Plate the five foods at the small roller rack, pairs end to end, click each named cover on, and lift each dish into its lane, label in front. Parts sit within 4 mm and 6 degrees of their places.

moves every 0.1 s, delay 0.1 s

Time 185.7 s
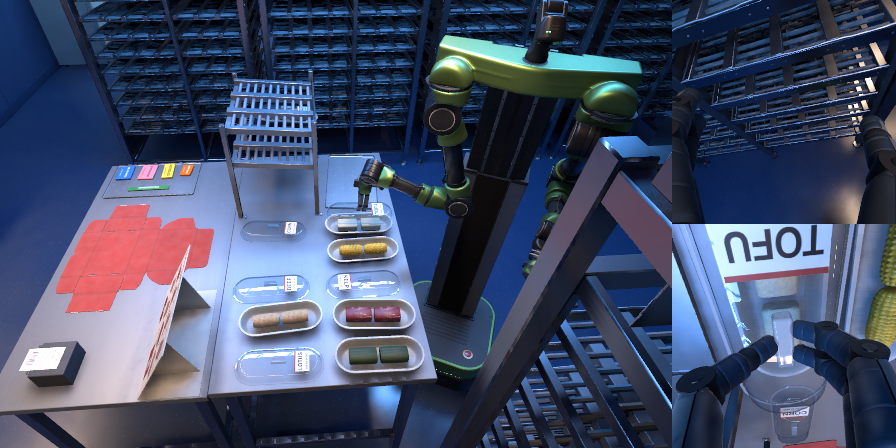C544 R526791579487599494506495400010t500487643i512513645m488513645e615754545 L667772439516551415406534503126t500575645i512426647m488426647e715739562

hold
R499501500
hold
hold
hold
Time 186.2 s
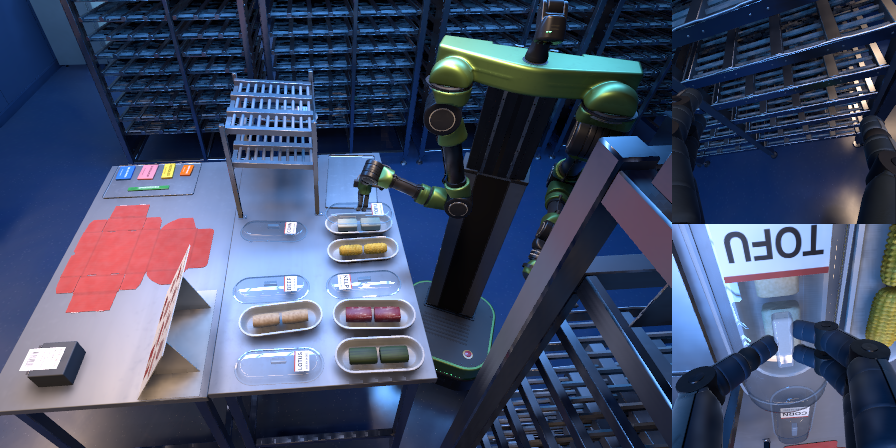C544 R526791579487599494506495400010t500487643i512513645m488513645e615754545 L667772439516551415406534503126t500575645i512426647m488426647e715739562

hold
R500505501499500500500
R500511501497499499500
R500519502496499499500
R499524501496499499500
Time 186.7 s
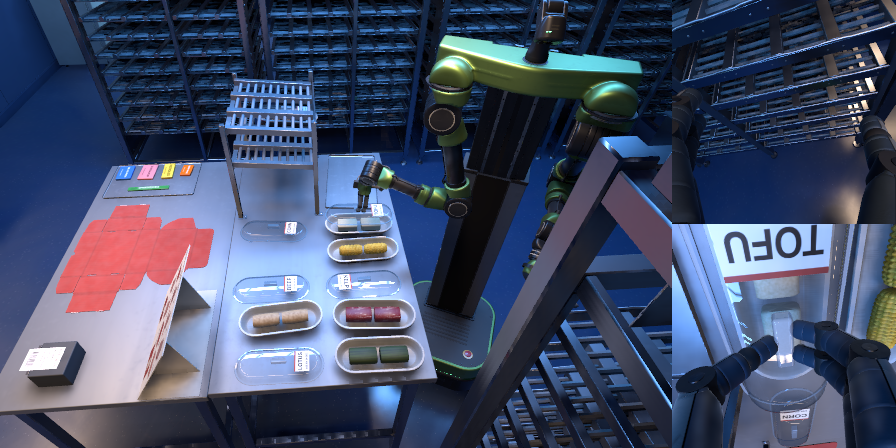C544 R526795579488599491507492401010t500487643i512513645m488513645e615754544 L667772439516551415406534503126t500575645i512426647m488426647e715739562

R499524501
R500519500
R500512500
hold
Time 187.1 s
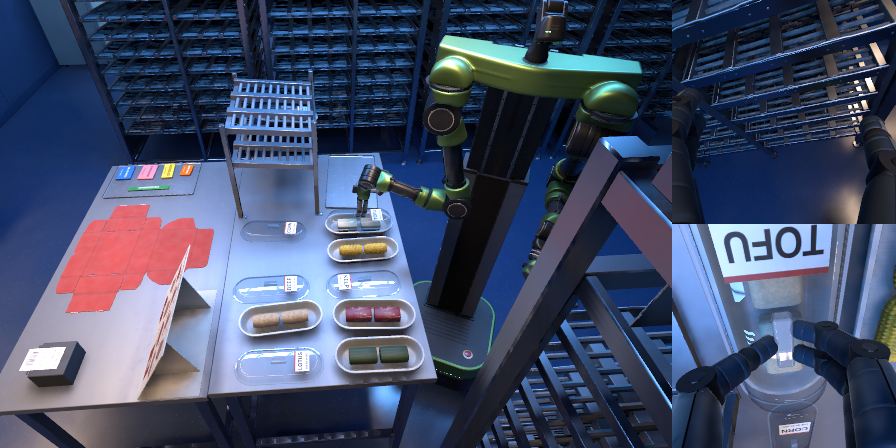C544 R525801579489599489507490401010t500487643i512513645m488513645e615754543 L667772439516551415406534503126t500575645i512426647m488426647e715739562

hold
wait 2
R501503500
R501506501
R501509501
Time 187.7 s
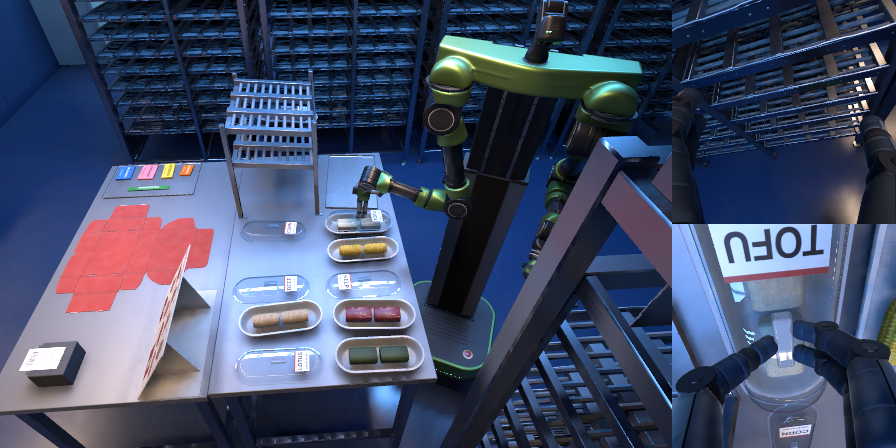C544 R525802579489599489507490401010t500487643i512513645m488513645e615754543 L667772439516551415406534503126t500575645i512426647m488426647e715739562

R501510500
R500511500
R501513500
R500515500t500523488i500476488
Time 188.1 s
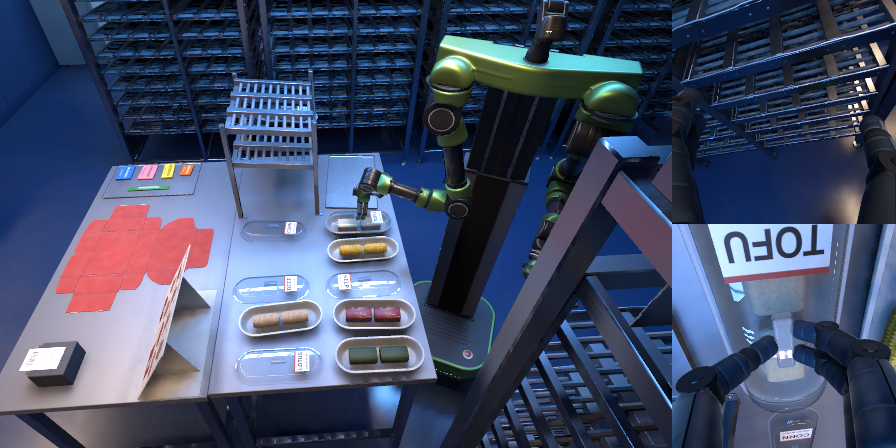C544 R526803579488599490508490401009t500487642i512514645m488514645e615753543 L668772439516551415406534503126t500575645i512426647m488426647e715739562

R500517500500500499500t500525486i500478490m500478490
R500517500
R500516500
R501512499
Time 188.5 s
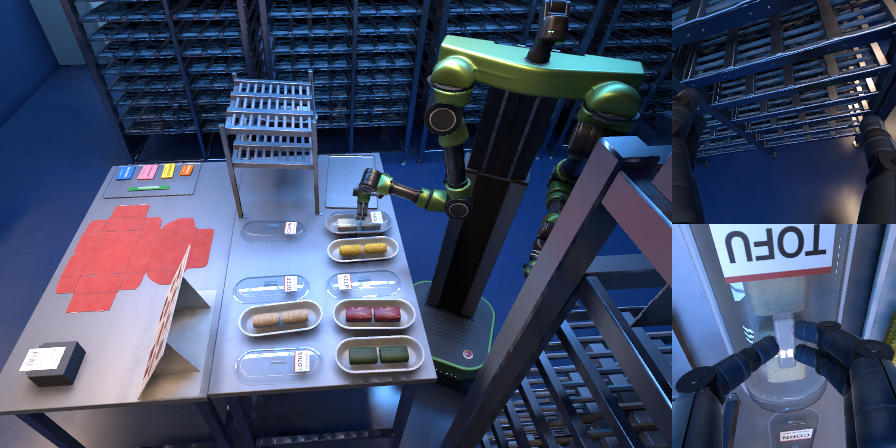C544 R525804579488599490508491401009t500488642i512515644m488514645e615754543 L668773439516551415406534503126t500575645i512426647m488426647e715739562

R501507499
R501503499
R501499499
R501497500
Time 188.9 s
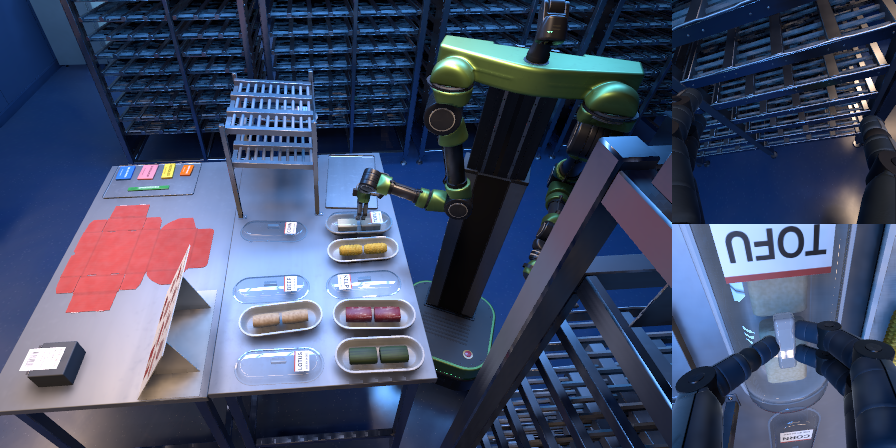C544 R525804579489599489507490401009t500488642i512514645m488514645e615754543 L667772439516551415406534503126t500575645i512426647m488426647e715739562

R501495500
hold
R500495500
hold
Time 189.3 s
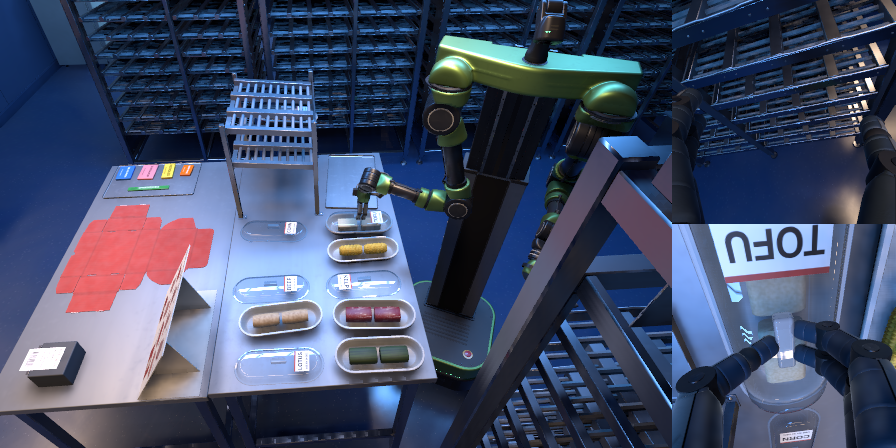C544 R526803579489599489507490401010t500488642i512514645m488514645e615754543 L667772439516551415406535503126t500575645i512426647m488426647e715739562

hold
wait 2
R500499500
R500500500
R500501500
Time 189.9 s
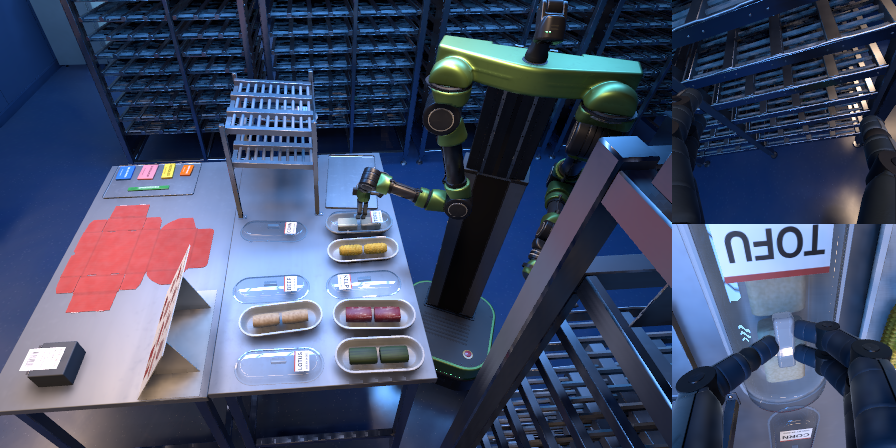C544 R525803579489599490507490401010t500488642i512514645m488514645e615754543 L667772439516551415406534503126t500575645i512426647m488426647e715739562

R500501500t500519490i500482493m500483493
Rt500507497i500494498m500494498
R500498500t500499500i500501500m500501500
R500497499t500498500i500502500m500502500
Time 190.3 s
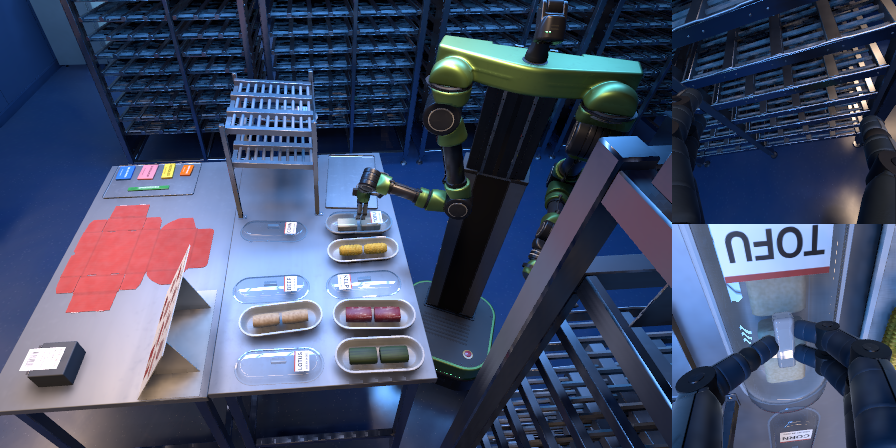C544 R525803579489599490507490401011t500486643i512515646m488514646e615754543 L667772439516551415406534503126t500575645i512426647m488426647e715739562

R500495499t500498500i500503500m500503500
R500495500
R500494500
R501488500
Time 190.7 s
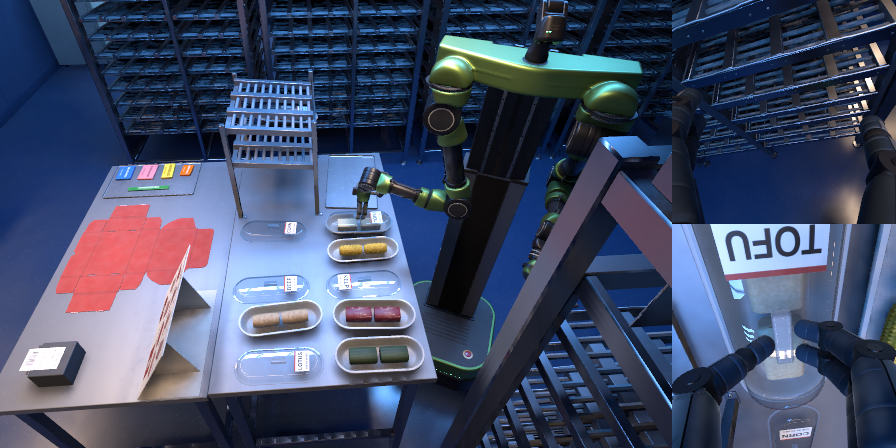C544 R525802579489599490507490401017t500484643i512517646m488517646e615754543 L667772439516551415406534503126t500575645i512426647m488426647e715739562

R498481500t500496500i500504500m500505500
R485478499t500493501i500506500m500506500
R469480497t500492502i500506501m500506501
R452489496500501500500t500494502m500504501
